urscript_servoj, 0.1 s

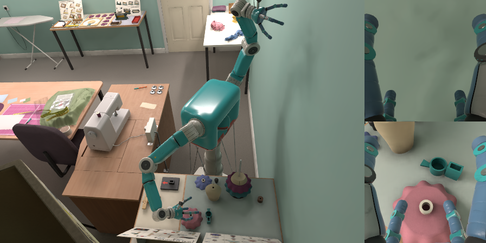R joints -42 58 17 79 135 -78 19, 161 -549 872, 46 73 -50, 41 -68 -61, 106, tips 0 -72 123, 72 0 123, 0 47 128, -46 0 128. L joints 157 35 -38 45 -127 103 -32, 308 108 1800, 98 -14 -13, -6 -89 46, 126, tips 0 73 123, 73 0 123, 0 -73 123, -73 0 123. Torso joints 517. Base. Camera 644 -1058 2326, -47 54 -70, 82 57 -11
servoj([-0.7367, 1.0134, 0.3031, 1.3765, 2.3638, -1.3700, 0.3273]) # right
rq_move(41) # right
set_thumb([0.000, -0.072, 0.123]) # right
set_index([0.072, 0.000, 0.123]) # right
set_middle([0.000, 0.047, 0.128]) # right
set_ring([-0.046, 0.000, 0.128]) # right
servoj([2.7367, 0.6048, -0.6622, 0.7821, -2.2183, 1.8047, -0.5531]) # left
rq_move(0) # left
set_thumb([0.000, 0.073, 0.123]) # left
set_index([0.073, 0.000, 0.123]) # left
set_middle([0.000, -0.073, 0.123]) # left
set_ring([-0.073, 0.000, 0.123]) # left
set_torso([0.517])
set_base([0.000, 0.000, 0.0000])

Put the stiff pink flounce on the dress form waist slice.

rq_move(54) # right
set_thumb([0.000, -0.073, 0.123]) # right
set_middle([0.000, 0.040, 0.127]) # right
set_ring([-0.039, 0.000, 0.127]) # right
set_base([0.000, 0.000, -0.0003])
